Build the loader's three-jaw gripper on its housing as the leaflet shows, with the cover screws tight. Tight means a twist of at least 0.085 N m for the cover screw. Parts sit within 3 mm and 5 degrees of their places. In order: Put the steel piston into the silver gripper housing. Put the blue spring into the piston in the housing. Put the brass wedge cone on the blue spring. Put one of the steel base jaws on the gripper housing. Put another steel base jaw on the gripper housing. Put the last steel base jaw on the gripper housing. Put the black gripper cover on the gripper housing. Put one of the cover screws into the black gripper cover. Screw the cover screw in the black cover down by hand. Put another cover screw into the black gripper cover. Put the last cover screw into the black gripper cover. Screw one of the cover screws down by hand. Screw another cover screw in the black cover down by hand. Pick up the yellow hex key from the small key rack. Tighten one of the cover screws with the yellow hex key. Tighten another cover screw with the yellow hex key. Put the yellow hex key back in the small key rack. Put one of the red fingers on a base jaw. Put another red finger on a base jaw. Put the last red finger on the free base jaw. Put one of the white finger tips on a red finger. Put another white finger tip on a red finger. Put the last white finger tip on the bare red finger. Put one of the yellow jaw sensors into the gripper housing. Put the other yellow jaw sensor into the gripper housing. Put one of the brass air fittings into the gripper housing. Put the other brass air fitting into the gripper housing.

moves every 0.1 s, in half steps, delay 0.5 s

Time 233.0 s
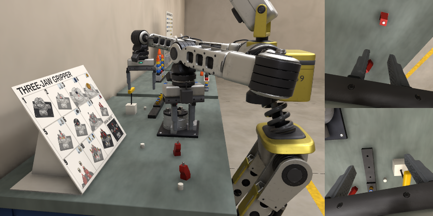C515 R476568577500600500402500482103e532527620 L514574458500600500599500516036e554525398

R471500545502412502504
R476502536500428502500
R482502527500448500500
R489502514502472500497
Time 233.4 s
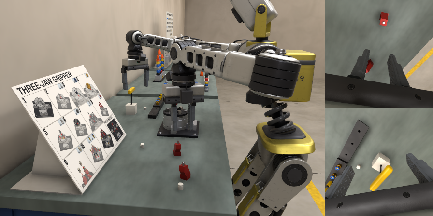C515 R470568586500600499428500430103e532527621 L514574458500600500599500516036e554525398

hold
hold
hold
hold
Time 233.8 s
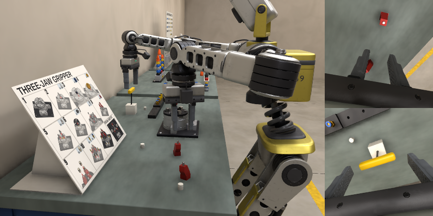C515 R465568595500600499478499402107e531526619 L514574458500600500599500516036e554525398

R502504500e502510502 Le498512502
R504510499500500502496
R506518499500502502500
R504520499499502504500
R502526498
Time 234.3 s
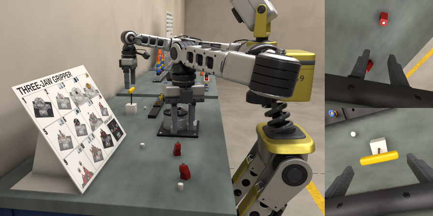C515 R464569596500600500486500401104e531526619 L514574458500600500599500516036e554525398

R502526500500500500496
R500522500
R500516500
hold
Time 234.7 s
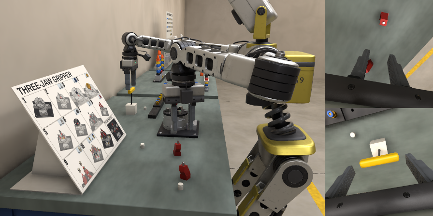C515 R465571596498600500485500401100e532529621 L514574458500600500599500516036e554527398

hold
hold
R500500500500500500460
R500500502500500500460
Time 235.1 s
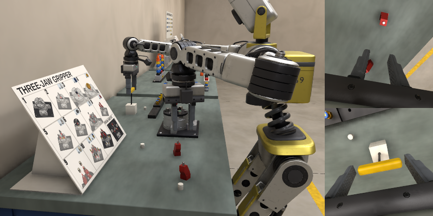C515 R465576596498600500485500401096e533531621 L514574458500600500599500516036e554527398

R500500500500500500460
R500500500500500500490
R500500500500500500490
R500500500500500500490
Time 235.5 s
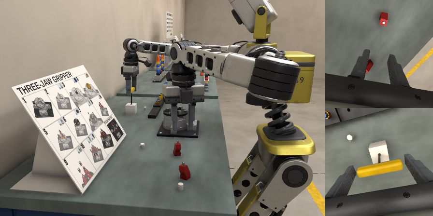C515 R465577596498600500485500401096e533531621 L514574458500600500599500516036e554527398

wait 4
R500492500
R500484500
R500474500
R500468500
R500464502
R500464502
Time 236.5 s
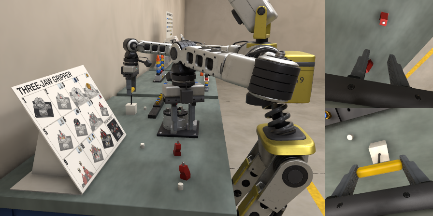C515 R465576596498600500485500401079e533531621 L514574458500600500599500516036e554527398

R500464500
R500466500502500500500
R500472500
R502480500
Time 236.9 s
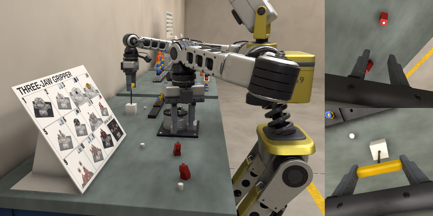C515 R465570596498600500485500401079e532528621 L514574458500600500599500516036e554527398

hold
R500498500
hold
hold
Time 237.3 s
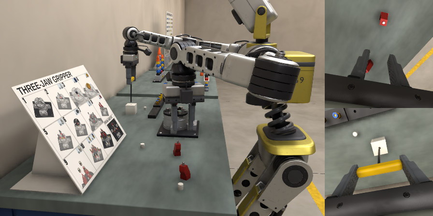C515 R465563596498600501485500401079e532525620 L514574458500600500599500516036e554527398

R505488495
R513474488
R520460480
R528456473e509474504
R533464466500494500500e511470506
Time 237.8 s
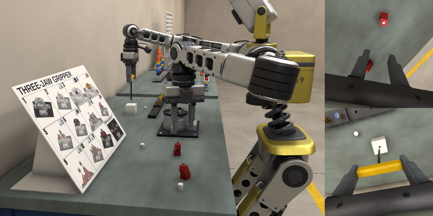C515 R465562596498600501485500401079e532524620 L514574458500600500599500516036e554527398

R537476460500488498500e513470507
R540488453500482498500e513476509
R545498450498478498500e509488508
R545502450498478498500
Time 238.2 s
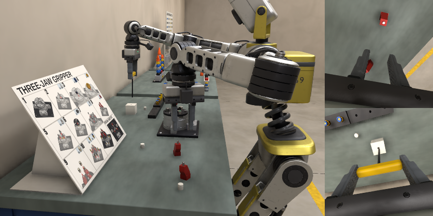C515 R467557593497600501485500401079e533522620 L514574458500600500599500516036e554527398

R545500450500478498500
R545498448500478498500
R545500450500478500500e503486496
R545500450500478500500e505476495
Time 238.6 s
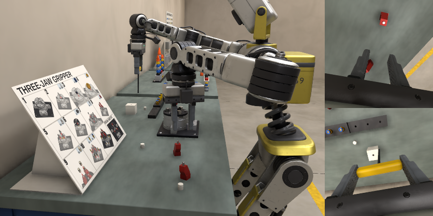C515 R475551585498600501493501400079e535516622 L514574458500600500599500516036e554527398

R547498450500478498500e500482492
R547498448500478498500e494490489
R545502450500478498500
R545502450500478498500
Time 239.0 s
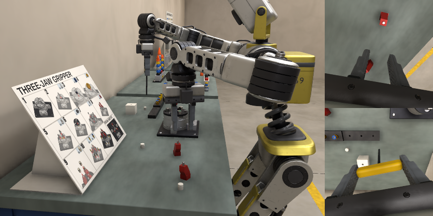C515 R486551572499600501512501401079e536514622 L514574458500600500599500516036e554527398

R545502450498478498500
R542504451498480498500
R539504457500482500500
R532506464
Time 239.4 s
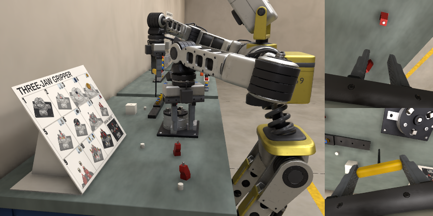C515 R497551561499600501528502404079e535511620 L514574458500600500599500516036e554527398

R522506474
R511504486
hold
hold
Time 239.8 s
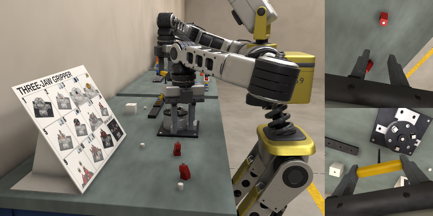C515 R506552551500600501543501410079e533511615 L514574458500600500599500516036e554527398

hold
R500504500500496498500
R500508500500492498500
R500512500500490500500
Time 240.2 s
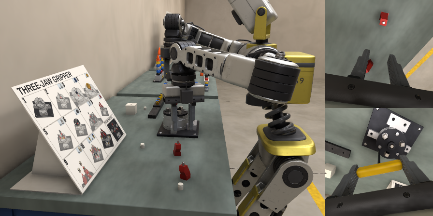C515 R510553546499600501545501411079e532510613 L514574458500600500599500516036e554527398

R500514500500488500500
R500514500500490500500
R500512500500494500500
R502510500
R502508500
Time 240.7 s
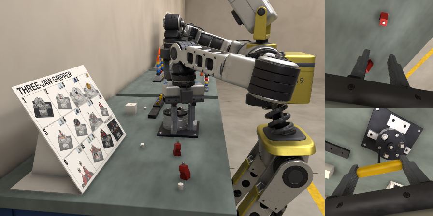C515 R510554546500600501549501413079e531512614 L514574458500600500599500516036e554527398

R500504500
hold
hold
hold
